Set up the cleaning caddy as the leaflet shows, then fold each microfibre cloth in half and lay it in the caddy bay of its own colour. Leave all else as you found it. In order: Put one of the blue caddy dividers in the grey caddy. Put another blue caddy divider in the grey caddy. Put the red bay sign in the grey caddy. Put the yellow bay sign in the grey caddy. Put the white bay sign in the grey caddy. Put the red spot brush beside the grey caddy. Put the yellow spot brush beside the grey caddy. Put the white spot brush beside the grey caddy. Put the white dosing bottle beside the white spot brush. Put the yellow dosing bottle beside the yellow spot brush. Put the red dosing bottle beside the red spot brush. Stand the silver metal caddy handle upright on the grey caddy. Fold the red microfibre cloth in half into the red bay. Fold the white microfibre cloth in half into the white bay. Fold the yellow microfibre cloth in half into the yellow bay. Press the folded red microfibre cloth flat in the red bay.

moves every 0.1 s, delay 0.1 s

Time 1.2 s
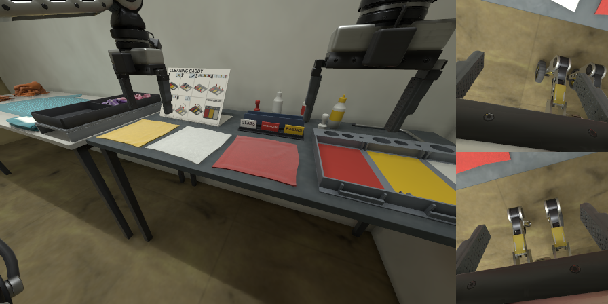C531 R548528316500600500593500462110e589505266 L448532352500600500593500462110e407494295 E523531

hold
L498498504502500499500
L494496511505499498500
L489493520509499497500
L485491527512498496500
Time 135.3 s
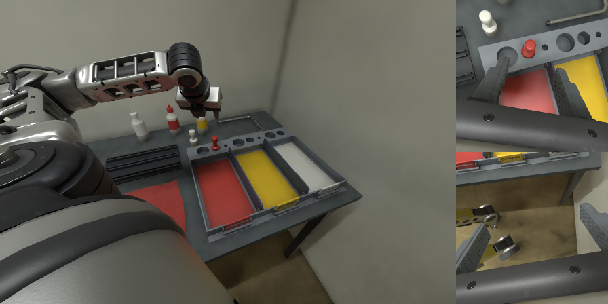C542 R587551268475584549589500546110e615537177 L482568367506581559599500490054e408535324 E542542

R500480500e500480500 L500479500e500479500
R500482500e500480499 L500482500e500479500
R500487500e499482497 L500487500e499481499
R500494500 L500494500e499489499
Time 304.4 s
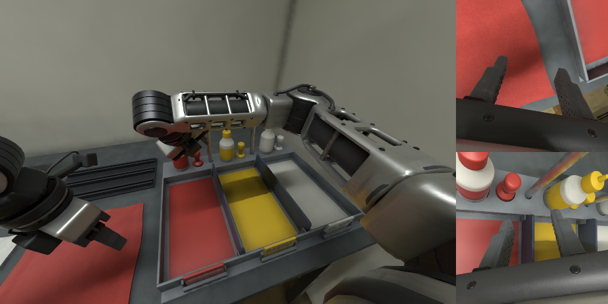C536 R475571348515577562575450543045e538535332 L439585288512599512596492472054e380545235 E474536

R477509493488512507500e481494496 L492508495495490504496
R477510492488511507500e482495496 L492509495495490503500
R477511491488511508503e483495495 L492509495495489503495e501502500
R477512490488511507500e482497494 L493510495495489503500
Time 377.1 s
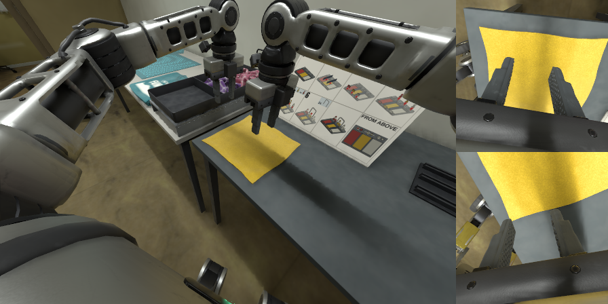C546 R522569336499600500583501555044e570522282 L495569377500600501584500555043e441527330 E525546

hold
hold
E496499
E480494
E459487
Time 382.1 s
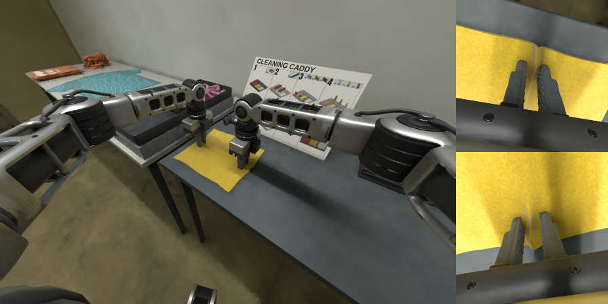C542 R512605346499600500558500582015e564542297 L471605375501600500557499582015e428544317 E512542

R500504500
R500504500500500499494 L500505500500500501493
hold
R501503500500500500497 L500504500
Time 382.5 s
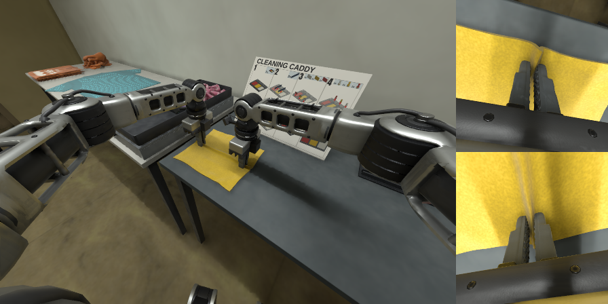C542 R512605346500600500558500582009e563542297 L471605375500600501557499582007e428544317 E512542

hold
R501504500
hold
hold
R501504500499500499490
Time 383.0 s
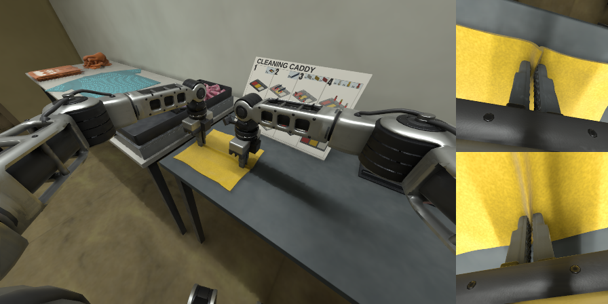C542 R512605346499600500558500582005e564542297 L471605375500600501557500582007e429544317 E512542

hold
hold
R501504500500500500500
L499505500
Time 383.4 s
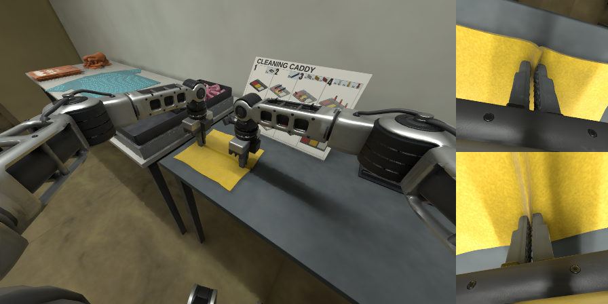C542 R512605346500600500558500582004e563542297 L471605375500600501557500582007e429544317 E512542

hold
hold
hold
L500504500
hold
hold
L499505500
hold
hold
L500504500
hold
hold
L499505500
hold
hold
hold
L500504500
hold
hold
L499505500
hold
hold
hold
L500504500
hold
hold
L499505500
hold
hold
hold
hold
L500504500
hold
hold
L499505500
hold
hold
hold
hold
L500504500
hold
hold
L499505500
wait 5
R501503500 L500504500
hold
R500502500 L500503500
R500500500 L500500500
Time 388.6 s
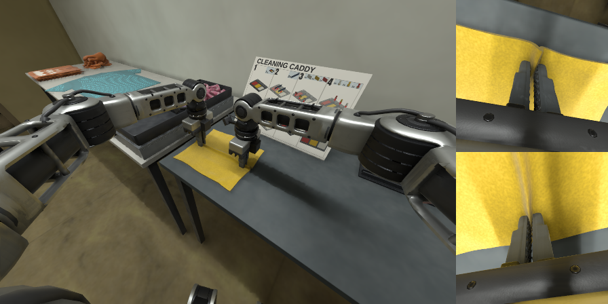C542 R512605346500600500558500582004e564542297 L471605375500600501557500582007e429544317 E512542

R500496500 L500495500
R500490499 L500489500500500500495
R500483499 L500482501
R500478500 L501478501
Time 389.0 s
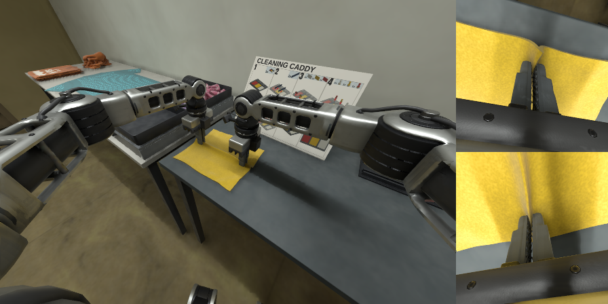C542 R512603346500600500558500582004e564541296 L471603375500600500557500582004e428543317 E512542

R499474501 L501475501
R499472501 L501473500
R500470501 L500471500
R501471500 L499471500
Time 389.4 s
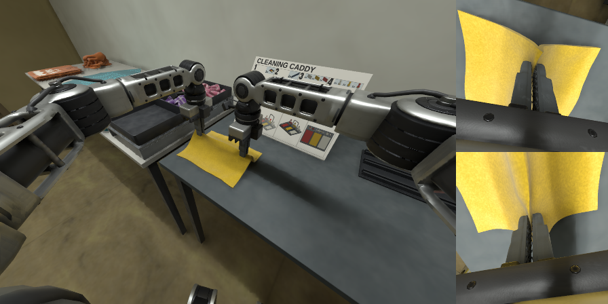C542 R512591346500600500558500582004e564536296 L472591375500600501557500582004e428539317 E512542

R500476500 L499475501
R500480500 L499480500
R498477498 L498478499
R496473495 L496472497
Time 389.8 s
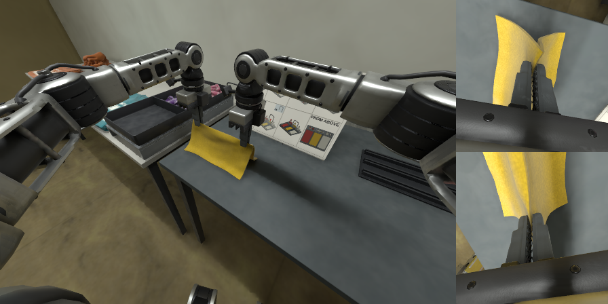C542 R512580346500600500558500582004e564531296 L471580375500600500557500582004e429534317 E512542

R490473491500501500500e495483498 L492473493500501500500
R484476487499503500500 L487478488499503500500e484488494
R479480482499504500500 L482482484499504500500
R477483479500504500500 L480484483500504500500
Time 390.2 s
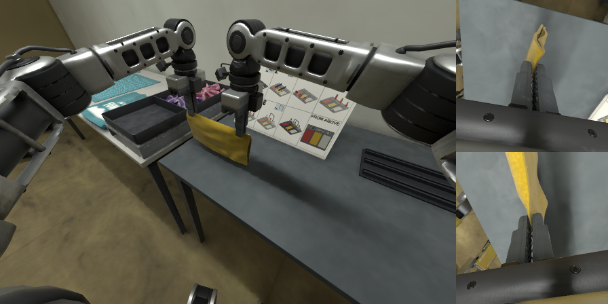C542 R506568342500600500560500580004e562523295 L467568371500600500560500580004e425528316 E512542

R476486478500504500500 L479486482499504500500
R475487477499504500500 L479486483499504500500
R474487477499504500500 L480485483499504500500
R474487478500504500500e486488498 L480485483500504500500
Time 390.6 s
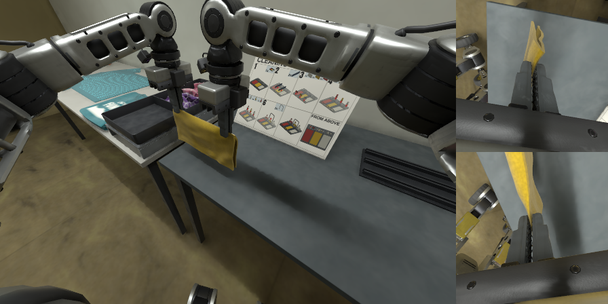C542 R496562332500600499565500576004e557520295 L458562364500600500564500577004e414526312 E512542

R474487477500504500500 L480485483500505500500
R475487478500504500500 L480486484499505500500e480490486
R481490484499504500500 L484490487499503500500e485491488
R488492491 L490494492499502500500
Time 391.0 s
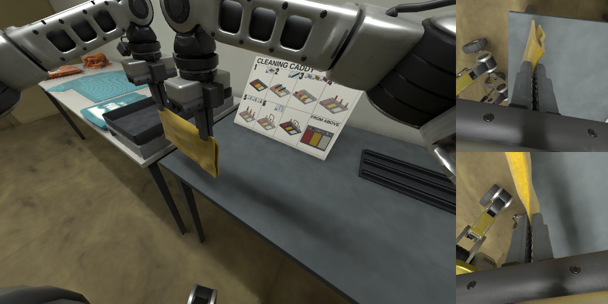C542 R485557322500600500569500573004e551516294 L450557357500600500569500573004e405524306 E512542

L496498497
R499499500500501501500
L500500500
R500500500
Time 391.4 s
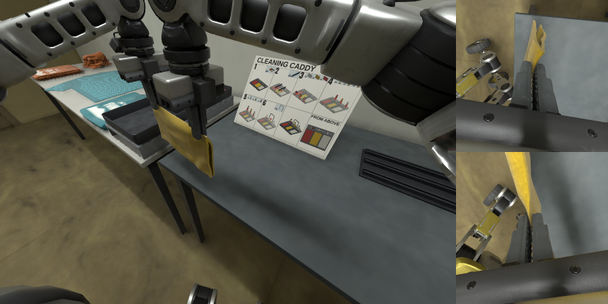C542 R483555321500600499570501572004e548514293 L448555355500600499570501572004e403523304 E512542

hold
hold
hold
hold
